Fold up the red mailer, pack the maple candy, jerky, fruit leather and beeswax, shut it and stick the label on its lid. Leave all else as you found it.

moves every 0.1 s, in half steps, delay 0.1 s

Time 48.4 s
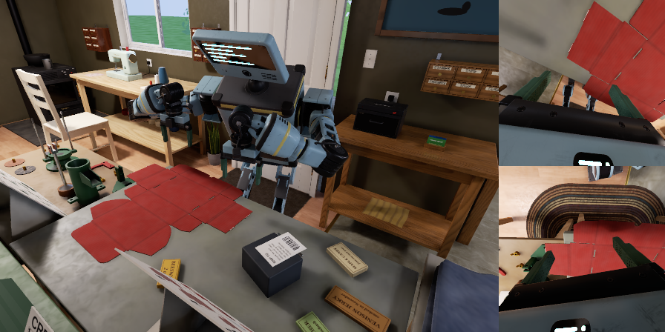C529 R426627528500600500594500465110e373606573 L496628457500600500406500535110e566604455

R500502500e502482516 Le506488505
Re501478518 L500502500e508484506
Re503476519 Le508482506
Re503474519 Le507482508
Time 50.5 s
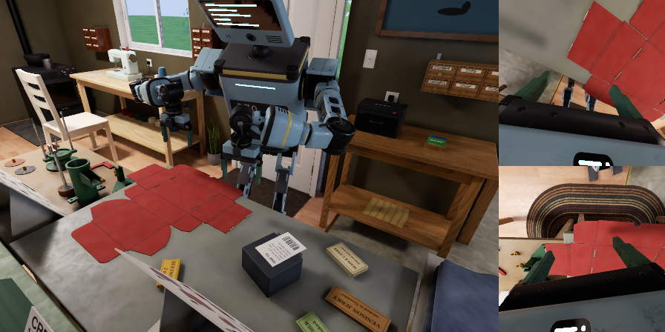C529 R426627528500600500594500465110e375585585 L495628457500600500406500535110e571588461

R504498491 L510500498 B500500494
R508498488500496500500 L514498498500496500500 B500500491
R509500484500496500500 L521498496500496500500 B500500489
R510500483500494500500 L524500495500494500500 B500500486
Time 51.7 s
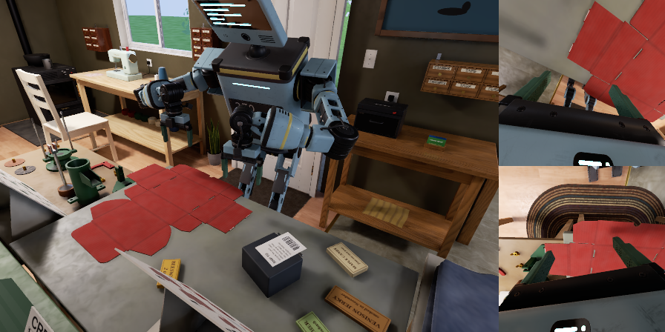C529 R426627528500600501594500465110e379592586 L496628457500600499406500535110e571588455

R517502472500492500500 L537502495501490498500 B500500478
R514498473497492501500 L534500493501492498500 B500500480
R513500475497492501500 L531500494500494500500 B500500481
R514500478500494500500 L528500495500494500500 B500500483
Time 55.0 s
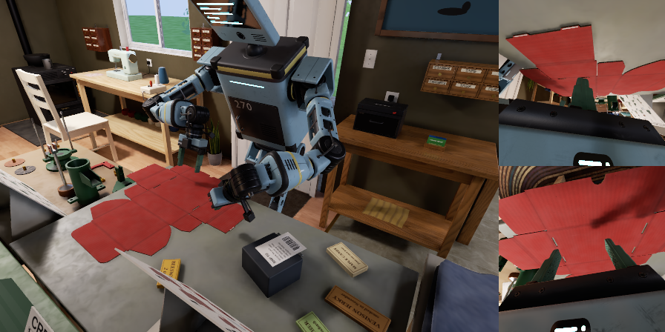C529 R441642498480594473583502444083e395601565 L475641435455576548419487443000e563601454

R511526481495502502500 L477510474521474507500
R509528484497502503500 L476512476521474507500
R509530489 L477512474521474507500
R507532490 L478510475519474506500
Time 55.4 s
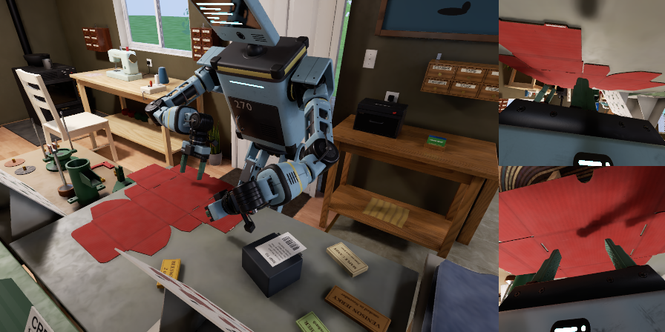C529 R444648494478593470582501443083e399604562 L469643430442565549432494427000e558604455

R505526494 L483506479515480505500
R503516497 L490506487510488502500
R501508498 L494502493504494502500
hold
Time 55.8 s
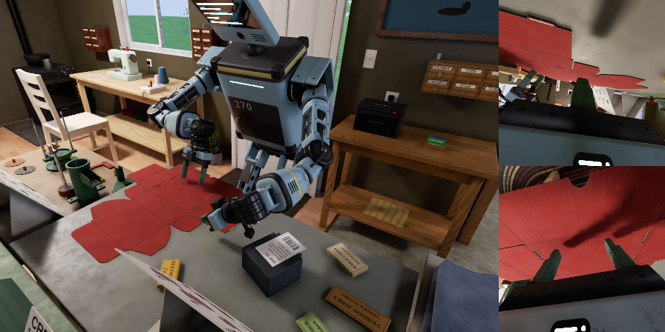C529 R445653492478593470582501442083e401607562 L466645426434558547442500418000e555605457

hold
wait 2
R500502500
R500504500
R500504500
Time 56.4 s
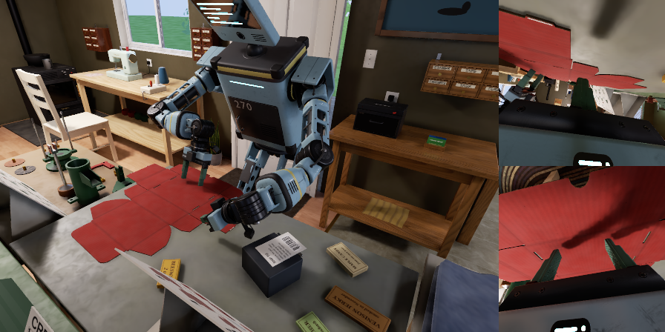C529 R445653492478593470582501443083e401607562 L466645426433558547442500418000e555606457

R500506500
R500506500
R500506500
R500504500
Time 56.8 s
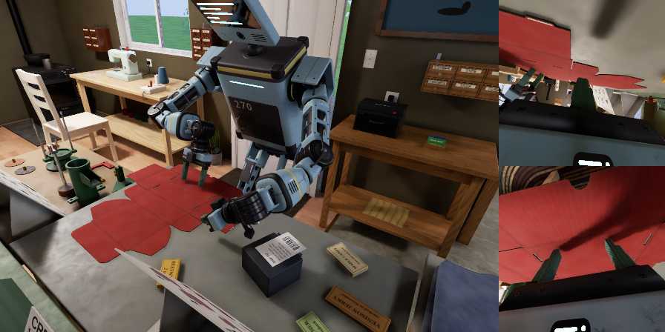C529 R445654492478593470582501443083e401608562 L466645426433558547442500418000e555606457

R500504500
R500504500
R500504500e498496499
R501506503
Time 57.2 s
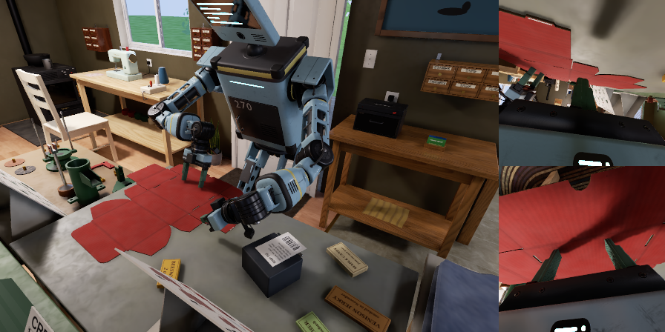C529 R445655492478593470582501443083e401608563 L466645426433558547442500418000e555606457

R501508503
R500500500500500500500
hold
hold
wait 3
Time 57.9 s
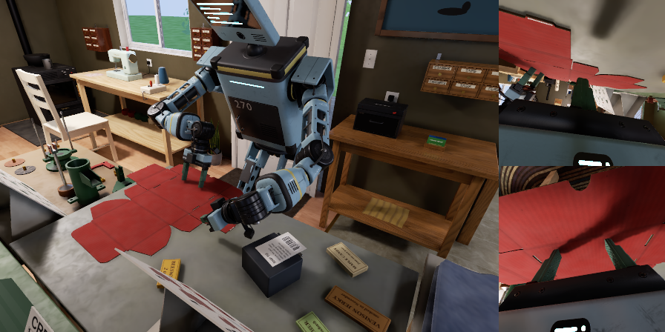C529 R445655492478593469582500442083e401608563 L466645426433558547442500418000e555606457

R502502501
R500504500
R500506500
R500508500
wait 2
R505508504
R507508510
R512508516
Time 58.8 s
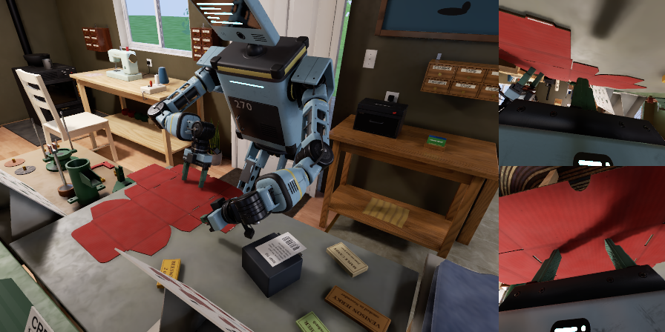C529 R445655493478592469582500442083e401608563 L466645426433558547442500418000e555606457

R514508522
R514506522
R514506522
R514506522
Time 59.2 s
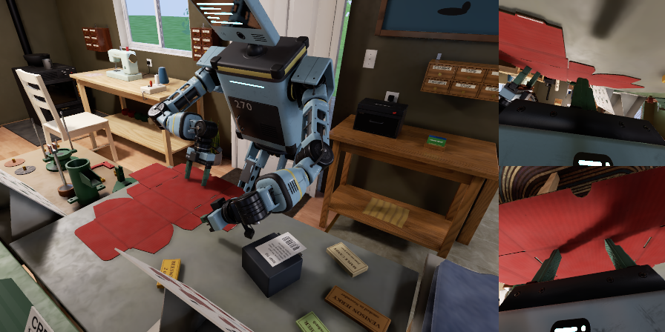C529 R447655496478592469582500442083e401609564 L466645426433558547442500418000e555606457

R513506521
R513506519
R513506521
R514506522503500499500
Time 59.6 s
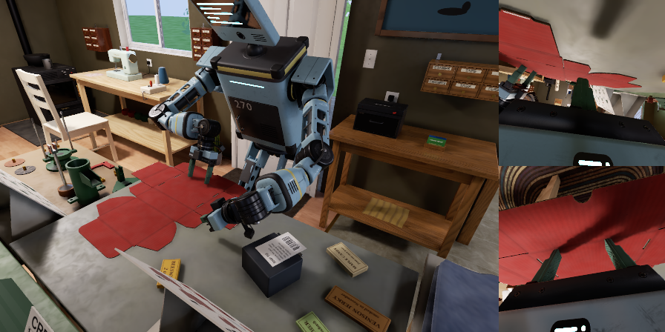C529 R450655500478592469582500442083e402610564 L466645426433558547442500418000e555606457

R514506522
R516506523
R515506520e502502501
R515506520
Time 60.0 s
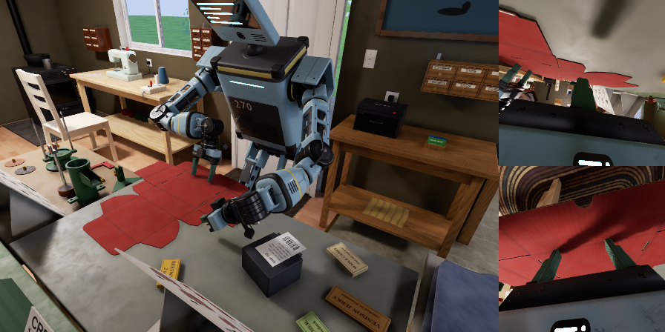C529 R453655504478592469582500442083e402612565 L466645426433558547442500418000e555606457

R514506522 L500500500
R513506521
R512506518
R510506513
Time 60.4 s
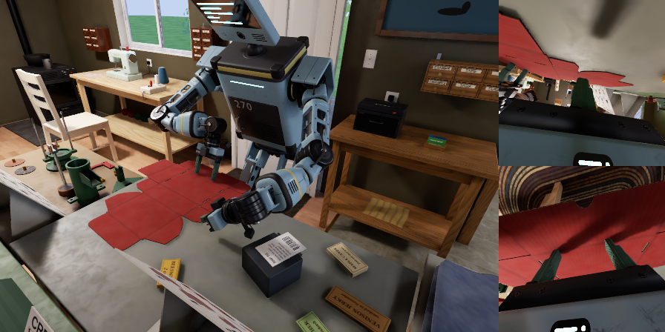C529 R456655508478593469582501442083e403613566 L466645426433558547442500418000e555605457

R507506510
R504504506
hold
hold
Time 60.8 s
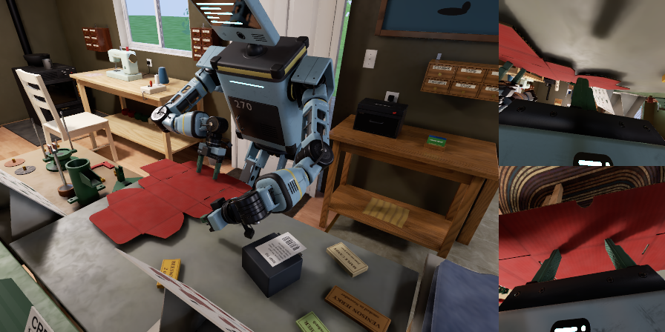C529 R457656510478593470582501442083e403614566 L466645426433558547442500418000e555605457

hold
hold
L495506498
R501504503 L488512497498502499500
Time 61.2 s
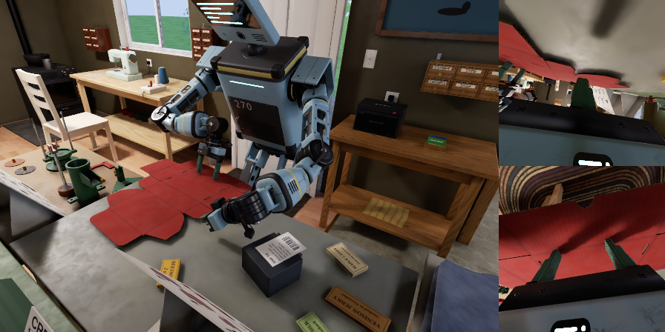C529 R457656510478593470582501442083e403614566 L466645426433558547442500418000e555605457

L482516496499504497500
L479518493499504497500
R500504500 L477518492497504497500
R500506500 L478518490497504497500
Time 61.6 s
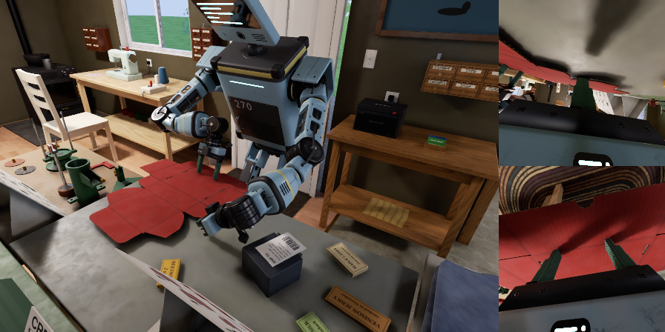C529 R457656510478593470582501442083e403614566 L462648424435559548440500420000e547604457

L482516492497504497500
L485514495
L488512497
L494508499499502497500e441464513
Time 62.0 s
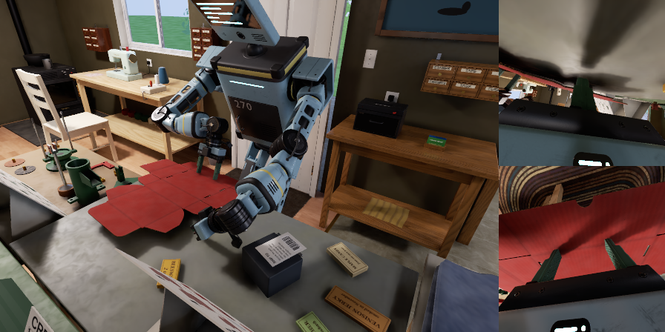C529 R457656510478593470582501442083e403614566 L458652423438561549438500421000e533598459

L497502501
hold
R500502500 L500502500
hold
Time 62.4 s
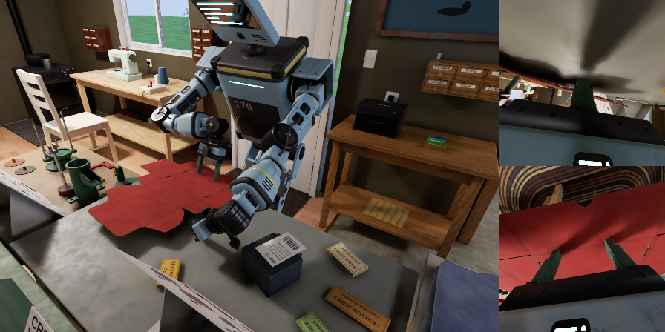C529 R457656510478593470582501442083e403614566 L458652423439562549438500422000e526593461

hold
L498500499e507504499
L492500503501496503500e536526494
L489502510503494503500
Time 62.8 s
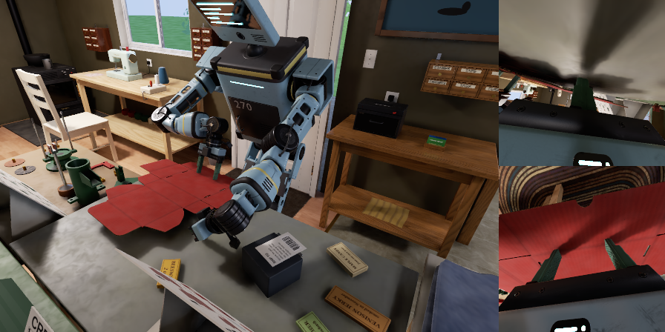C529 R457656510478593470582501442083e403614566 L457652423438562549438500422000e526594460

L486502516503494503500
L476502520504490506500
L464500528505484509500
L459502532506482511500
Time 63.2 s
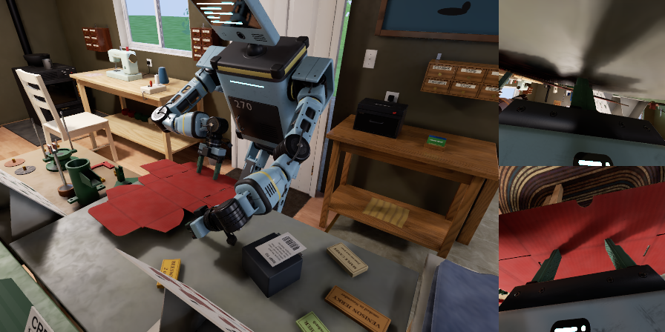C529 R457656510478593470582501442083e403614566 L453653427433558546444500417000e536602460

L459500532508482512500
L467500525507486510500
L479498517504490506500
L489498510
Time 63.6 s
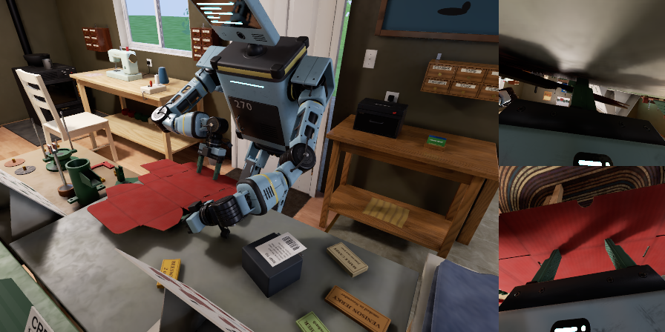C529 R457656510478593470582501442083e403614566 L445653433424551540454500411000e542611463

hold
hold
hold
R499490497
R499478493497500501500
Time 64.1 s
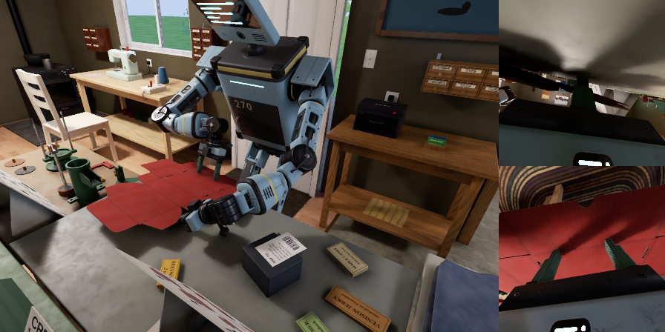C529 R457656510478593470582501442083e403614566 L444652434423550539455500411000e543612463

R496472480493498506500
R492474468488496508500
R491476461485496509500e498480479
R492480459484496511500
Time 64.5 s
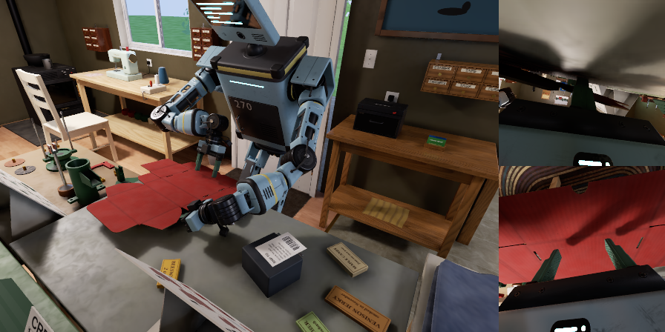C529 R456651506475590465582500443083e403612564 L444652434423550539455500411000e543612463

R493482457484494511500
R493486457484494511500
R489494462484494511500
R490500465483492510500
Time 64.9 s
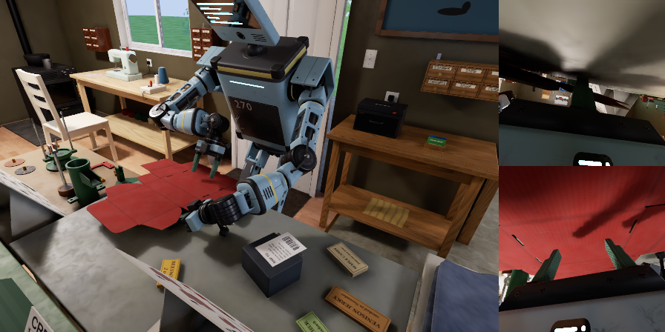C529 R454647497470583454584501446083e403608560 L444652434423550539455500411000e543612463

R487500466483492510500
R489500466483492508500e496492500
R490502465483494508500
R489506466485494509500
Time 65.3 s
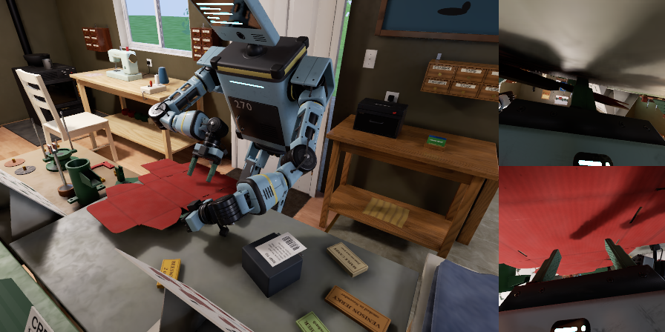C529 R452647489468574442587500451083e403607560 L444652434423550539455500411000e543612463

R493518477489494506500
R494528489494496504500
R497528497
R498520499e501504503
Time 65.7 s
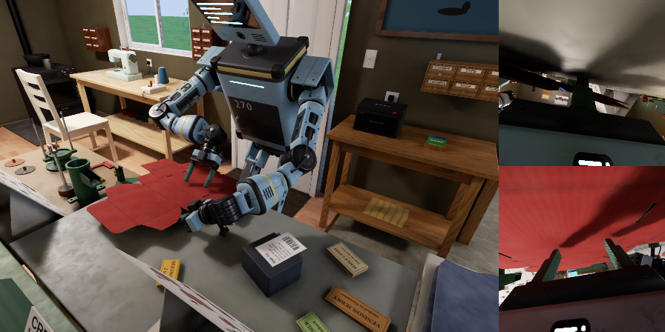C529 R450651483466568435589501455083e403609561 L444652434423550539455500411000e543612463

R500514500
hold
hold
hold
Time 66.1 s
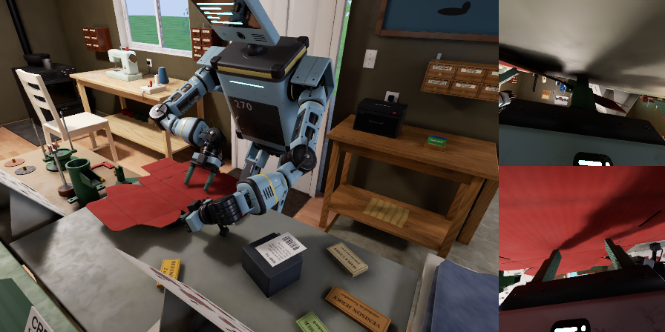C529 R449653483466567434589501455083e403609561 L444653434423550539455500411000e543612463

R502508501
R502512501
R499512502
R499512502
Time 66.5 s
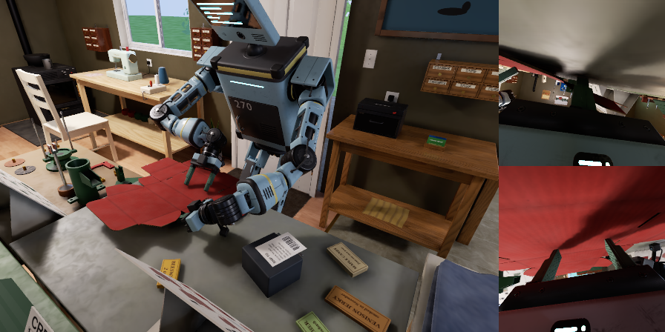C529 R450654483466567434589500455083e403610561 L444653434423550539455500411000e543612463

R499514502
hold
R498514504503500499500
hold
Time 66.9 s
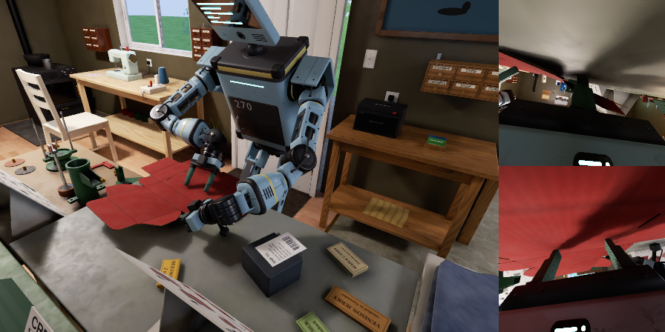C529 R450654483466566433589500455083e404610561 L444653434423550539455500411000e543612463

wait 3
R499516502
hold
hold
R500518504
L496498500501500503500
L490494507503502503500
L484490512502504505500
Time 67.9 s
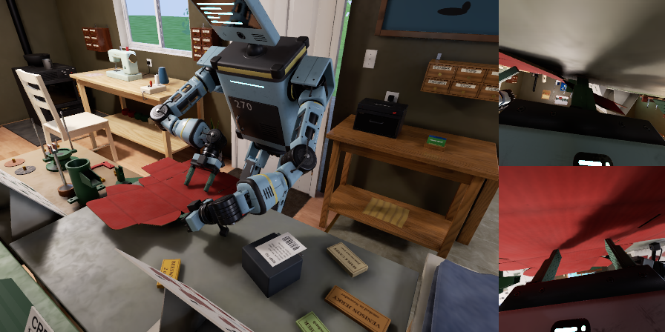C529 R450654483466566433589500455083e404610561 L444652434423550539455500411000e543612463

L478486521503506508500
L479484523505508509500
L485484524506510507500
R498516504 L492482523506512507500
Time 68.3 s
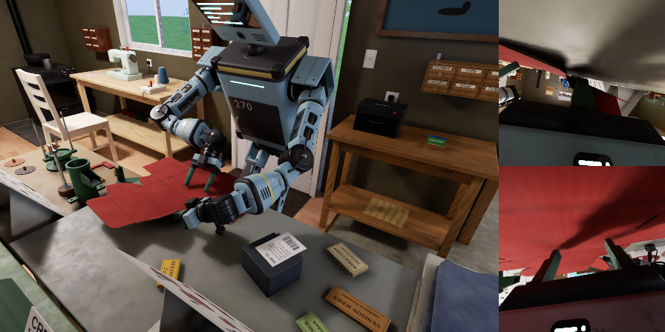C529 R450654483466566433589500455083e404610561 L441650437422545543451500413000e541612464

L499478522506512507500
L504476521506512507500
L506476520504514506500
L508474521503514503500
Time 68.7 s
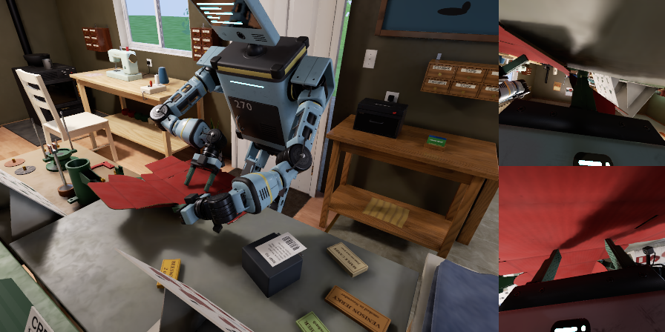C529 R450654483466566433589500455083e404610561 L441645440423540550445500416000e540612464

L509472524504512502500
L512472523502510501500
L512474523502510501500
R498516504 L512474523502508501500
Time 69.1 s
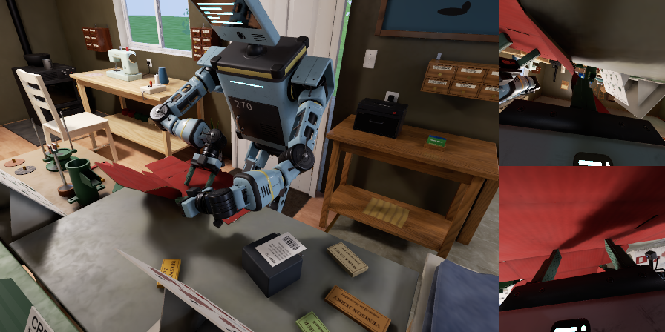C529 R450654483466566433589500455083e404610561 L443640444427538556439500421000e542611463

L512474523
L514476522502504501500
L514478522
L513482519
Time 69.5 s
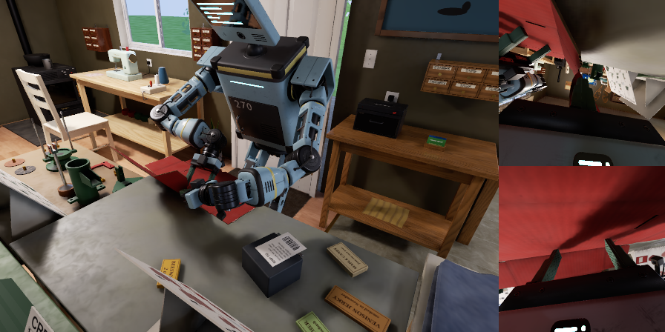C529 R450654483466566433589500455083e404610561 L447635449429538559436500423000e547613462

L511486516
L506492511
R498518504
L499498502
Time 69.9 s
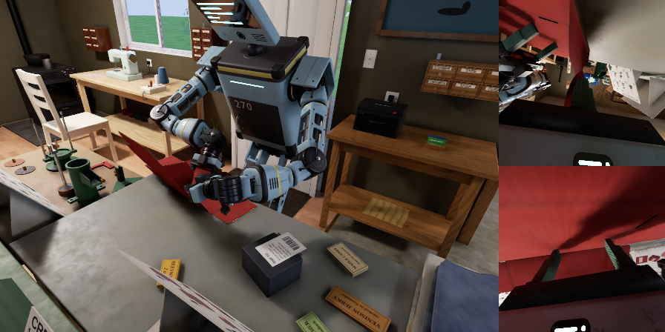C529 R450654483466566433589500455083e404610561 L449632452429538560435500424000e552614462

hold
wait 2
L494504495
L488510488
L481516483500500500500
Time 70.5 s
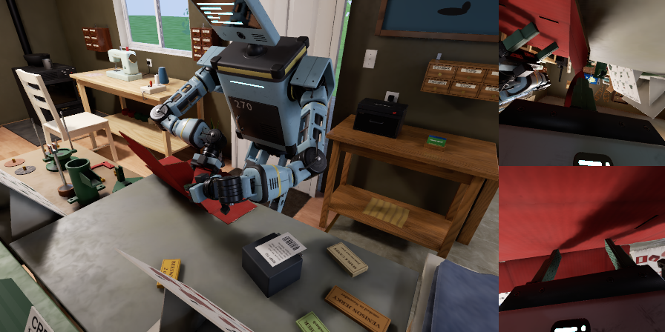C529 R450654483466566433589500455083e404610561 L449632452429538560435500424000e551614462

L479520479
L478526481500498500500
L477530483500496500500
L478532486500494500500
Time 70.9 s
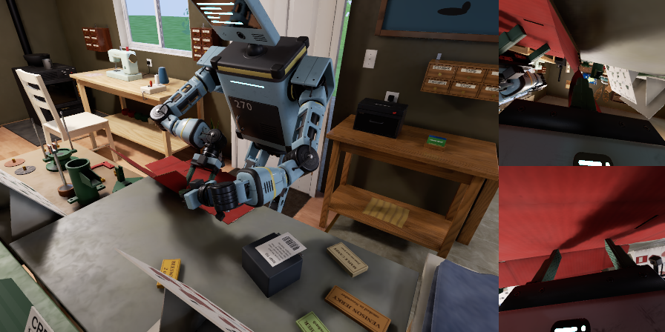C529 R450654483466566433589500455083e404610561 L445635447429537559436500423000e544612463

L479532488499494497500
L482526492499496497500
L486520496
L492514499500498500500
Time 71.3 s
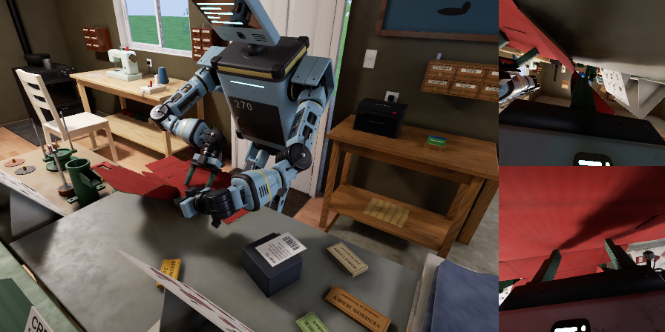C529 R450654483466566433589500455083e404610561 L441641444426537556439500421000e538611464

hold
hold
hold
hold
L503508497501498498500
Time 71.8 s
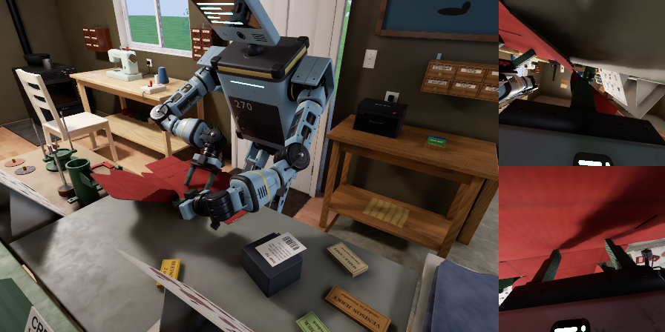C529 R450654483466566433589500455083e404610561 L441642443426537556440500420000e537611464

L509510491501496498500
L511518490499494497500
L511528494499494497500
L505534498497494497500
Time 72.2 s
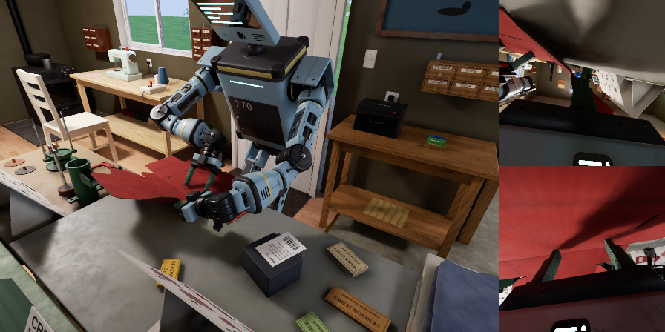C529 R450654483466566433589500455083e404610561 L442644442424538553443500418000e539612464

L499534502497496497500
L498528504499498497500
L497520503499498497500
L497512501
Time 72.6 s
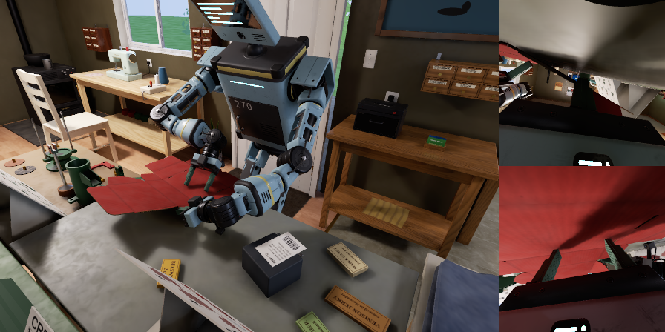C529 R450654483466566433589500455083e404610561 L443650442423540550445500416000e540615466

hold
L501502498
hold
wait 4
L499502497
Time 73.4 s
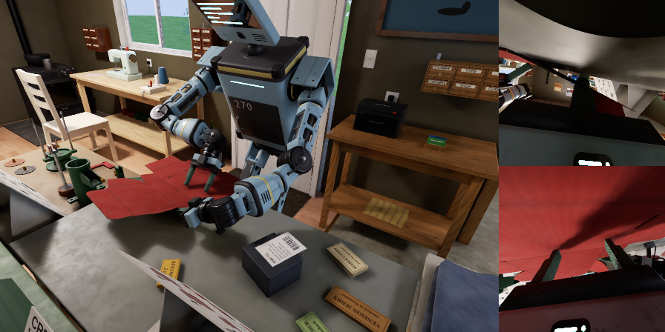C529 R450654483466566433589500455083e404610561 L443651442424541550445500416000e541615466

hold
L498502499
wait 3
R499522502
R499526502
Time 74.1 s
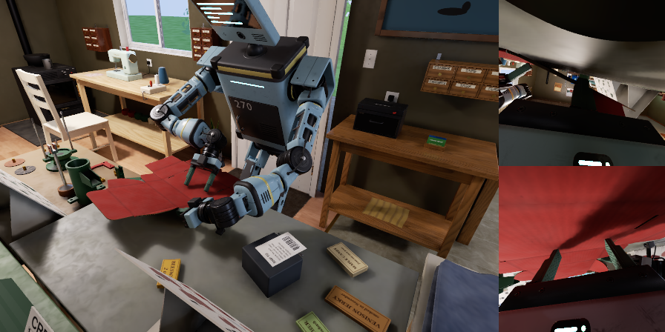C529 R450654483466566433589500455083e404610561 L442651442424541550445500416000e540615466

R498528504
hold
hold
R498530505
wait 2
L493506497500498500500
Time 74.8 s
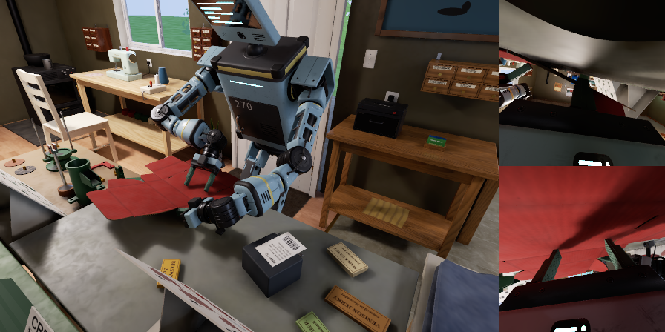C529 R450654483466565432589500455083e404611561 L443651442424541550445500416000e540615466

L487510499
L483510503500498500500
L482508507500498500500
L479506513
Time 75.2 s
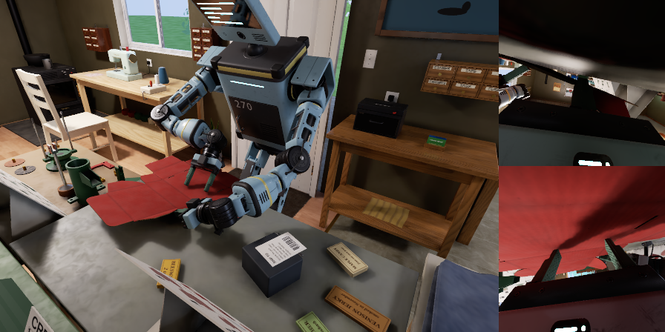C529 R450654483466565432589500455083e404611562 L441652443423541549446500416000e538615467

L473502521
L471502526
L471502526
L476504524
